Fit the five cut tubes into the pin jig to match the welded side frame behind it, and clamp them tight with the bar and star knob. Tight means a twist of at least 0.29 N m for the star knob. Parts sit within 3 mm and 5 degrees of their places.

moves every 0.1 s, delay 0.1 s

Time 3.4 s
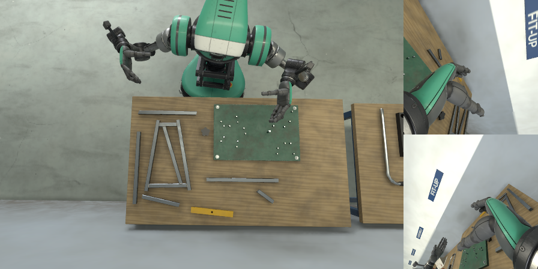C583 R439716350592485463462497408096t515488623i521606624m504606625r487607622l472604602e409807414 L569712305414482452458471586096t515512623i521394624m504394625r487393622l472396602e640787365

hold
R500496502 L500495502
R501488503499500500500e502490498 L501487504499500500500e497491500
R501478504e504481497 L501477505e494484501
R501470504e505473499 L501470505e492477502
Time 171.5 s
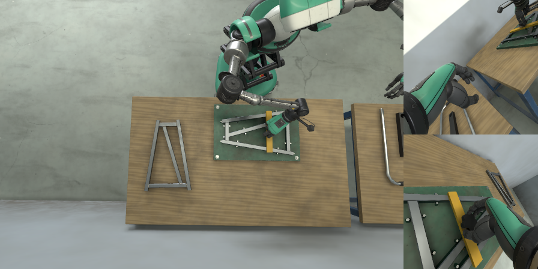C583 R590779292498600501422500437039t514520624i524574626m506573626r490543556l478542551e530719326 L731757337482591463540542581037t515479624i523428626m506427626r490459566l479460559e721738449

R500497499499495500500t500499500i500501500m500501500e499492503
R499497500500488500500t500499500i500502500m500502500e494488506
R499498500500479500500t500499500i500503500m500502500
R499502501501463500500t500499500i500503500m500503500
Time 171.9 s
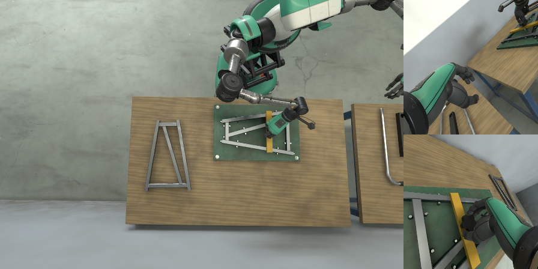C583 R590778291498600501433499426043t513517625i524576626m506576626r490543556l478542551e527716328 L731758337482591463540542581037t515479624i523428626m506427626r490459566l479460559e721737449

R499501501501449500500t500493500i500506500m500506500r500499502l500499501
R498500501501442499500t501493500i500506500m500507500r500497503l501497503
R498499502501442499500r500499505l500499504
R498500502501442499500t501498500r500499503l500499503
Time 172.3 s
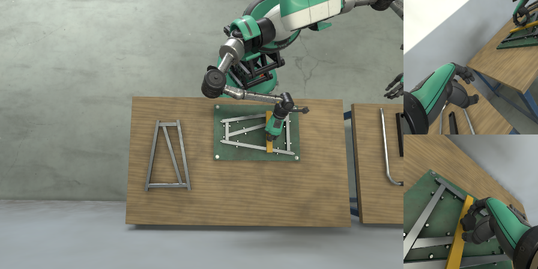C583 R590779291498600501491501400055t514511625i524581626m506582626r490541558l478540553e513720332 L731758337482591463540542581037t515479624i523428626m506427626r490459566l479460559e721737449

R499500501501442499500i499501500r500501505l500501504e462522525
R499500499500445499500t501500500r500499505l501499504
R499499499500448498500r500499505l501499504
R499500499501450498500m501500500
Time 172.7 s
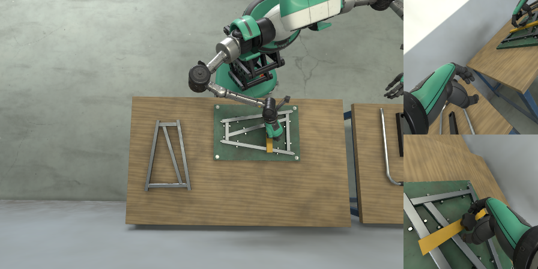C583 R590779292497600501570503429058t515510625i523583626m506583626r490541565l479539558e496730342 L731758337482591463540542581037t515479624i523428626m506427626r490459566l479460559e721737449

R499499498501450499500e501503497
R500500498501449499500
R500499499501448499500
R500501500502447499500e527498477
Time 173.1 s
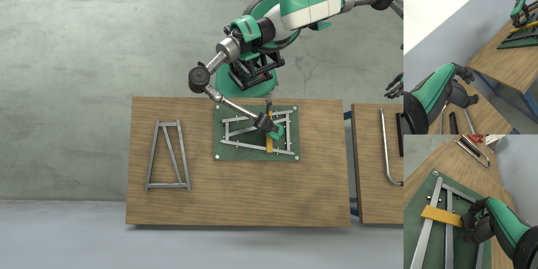C583 R589779292497600500598503483058t515510625i523583626m507583626r490540566l479539559e497730341 L731757337482591462540542581037t515479624i523428626m506427626r490459566l479460559e721737449

R501499499502445499500
R502499500502443500500
R502499501502441500500e549497472
R501499501501441500500
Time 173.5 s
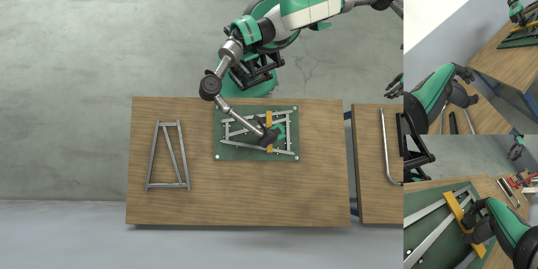C583 R589779291498600500583502556058t515510625i523583626m507583626r490540566l479539559e510730331 L731758337482591463540542582037t515479624i523428626m506427626r490459566l479460559e721737449

R501499500501441500500e553494480
R501500501501452501500
R501498501501473501500
hold
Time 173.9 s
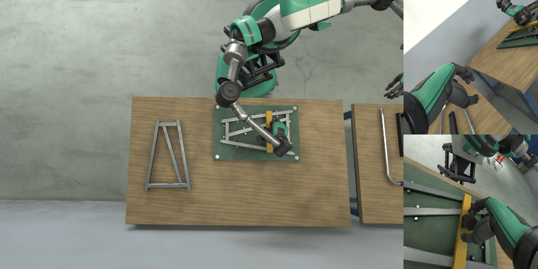C583 R589779291499600500525500597058t515510625i523583626m507583626r490540566l479539559e529729323 L731758337482591463540542582037t515479624i523428626m506427626r490459566l479460559e721737449

hold
R499500500500500501500
hold
Rt500502500i500498500m500497500
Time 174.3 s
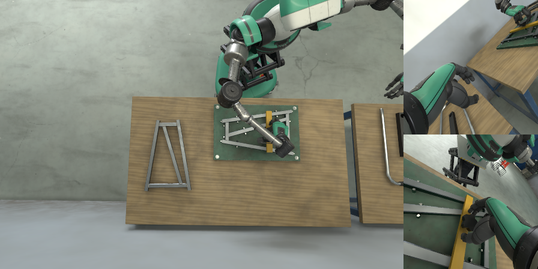C583 R589779291498600501522500598058t515510625i523583626m507583626r490540566l479539559e531729323 L731757337482591463540542581037t515479624i523428626m506427626r490459566l479460559e721737449

Rt500507500i500493500m500491500
Rt500511500i500489500m500487500
Rt500511500i500489500m500494499
Rt500504500i500494500m500499499
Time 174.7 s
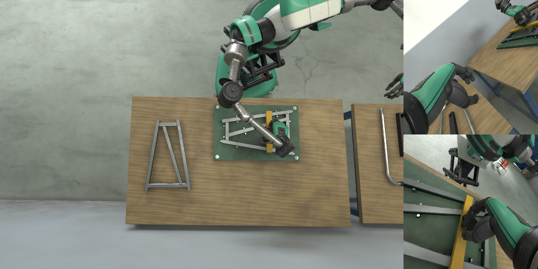C583 R589779291498600501522500598043t515518625i523576626m507576627r490540566l479539559e531729323 L731757337482591463540542581037t515479624i523428626m506427626r490459566l479460559e721737449

Rt500504499i500496499m500494498
Rt501520495i499488497m499486496r500500498l500500498
Rt503535488i498481495m499479493r500500497
R500500499500503500500t504538486i498479494m499478492l501500497
R500500499499521500500t503537487i498478494m499478492r500500497e483497505
R499500499499543500500t502531490i498481495m500480493r500500497l501501497
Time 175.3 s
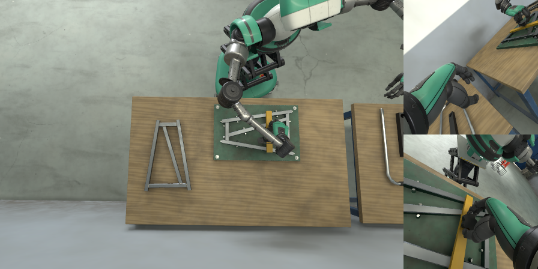C583 R589779291498600501523500597038t516521624i524574625m506574626r490540563l479539557e531729323 L731757337482591463540542581037t515479624i523428626m506427626r490459566l479460559e721737449

R498500499499557500500
R498500499499561499500t502527492i497484496m500483495r500500497l500500498e447500524
R498501499499561499500t502523494i497485497m499484496l500500498
R498501499498561500500t502521494i497487497m499486496r500501497l500500498
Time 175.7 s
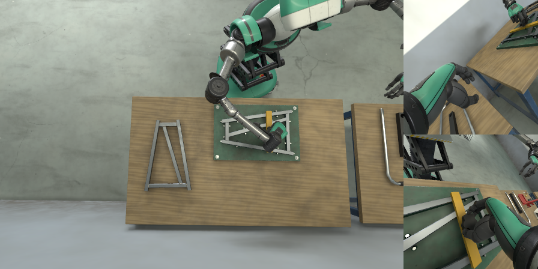C583 R589779292497600501585502553038t515521624i525574625m507575626r490540560l479540554e509728332 L731757337482591462540542581037t515479624i523428626m506427626r490459566l479460559e721737449

R498501499499558500500t501519495l500501498
R499501499499555499500t501518496i498487498r500501498
R498500499499552499500r500501498l500501499e480499520
R498500499498551500500t500522494i498486497m499485496l500501499
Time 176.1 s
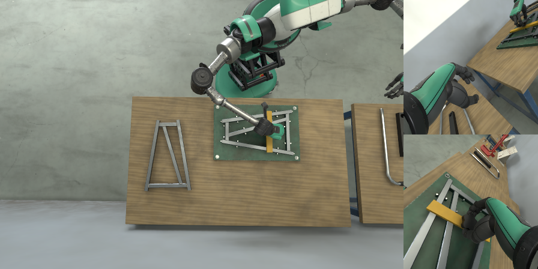C583 R590779292498600501597502477039t516520624i524573626m507574626r490541557l479540552e497729341 L731758337482591463540542581037t515479624i523428626m506427626r490459566l479460559e721737449

R498500500499551501500t500523494r499501499
R499500500499552501500r499502499
R499500500499553501500t500524494i498485497l500501500
R499500500499556501500
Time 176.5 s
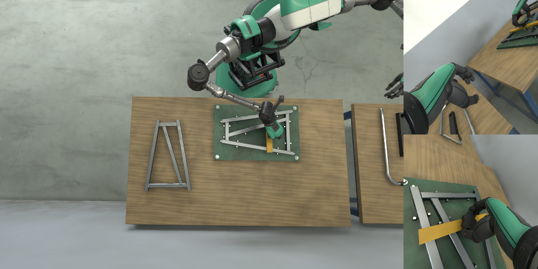C583 R590779292498600501559502419038t516520624i524573626m506574626r490543556l478541551e498726341 L731758337482591463540542581037t515479624i523428626m506427626r490459566l479460559e721737449

R499500500499559501500
R499500500499560501500
R499500500499560502500e554478475
R499500499499561502500t500523494i498487497m500487496e557478479
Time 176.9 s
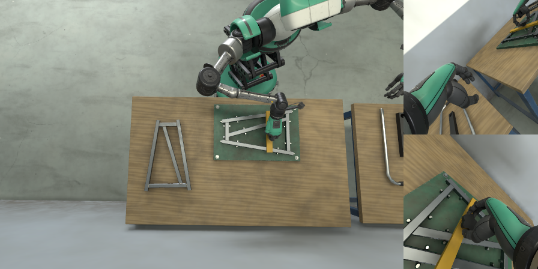C583 R590779292499600501482501402038t516520624i524573626m506573626r490543556l478542551e515719331 L731758337482591463540542582037t515479624i523428626m506427626r490459566l479460559e721737449

R499499500499558502500
R499499500499539501500t500522494i498489497
R499499501499517501500t500522495m499488497
Rt501519496i498491498m499489497
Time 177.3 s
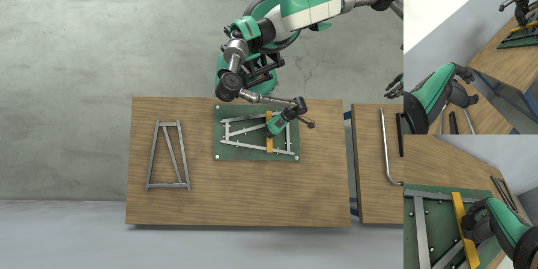C583 R590779291498600501426499433038t514519624i524572625m507573626r490543556l478542551e529716327 L732758337482591463540542582037t515479624i523428626m506427626r490459566l479460559e721737449

R499499501500500500500i498492498m499491497
R499499501t502522495i498490498m500489497
R499499501500499500500t501512498i499495499m500494498
R499499501500497500500t500501500i500499500m500499500
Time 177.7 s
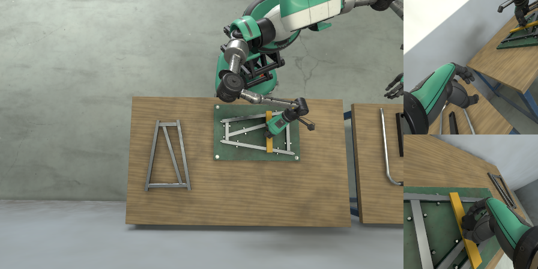C583 R590779291498600501425499434039t515519624i524572625m507573626r490543556l478542551e529716327 L731758337482591463540542582037t515479624i523428626m506427626r490459566l479460559e721737449

R499499501500493500500t500499500i500501500m500501500
R499499501500486500500t499498500i500501500m500501500e491497504
R499500501500475500500t499498500i500502500m500502500
R499500501501459500500t499498500i500502500m500503500
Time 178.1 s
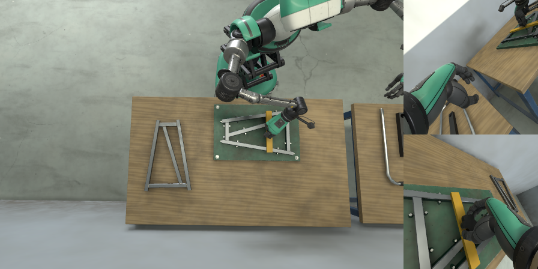C583 R590779291498600501434499425043t515516625i524574626m507575626r490543556l478542551e525715328 L731757337482591463540542581037t515479624i523428626m506427626r490459566l479460559e721737449

R499500501501447500500t500494500i500508500m500508500r500499502l500499501e451511518
R499500501501442499500i500510499m500508499r500498506l501498505
R499500501501442499500t500496500i500507500m500505499r500499504l500498503
R499499501501442499500i500502500r500497504l501498505e454524526
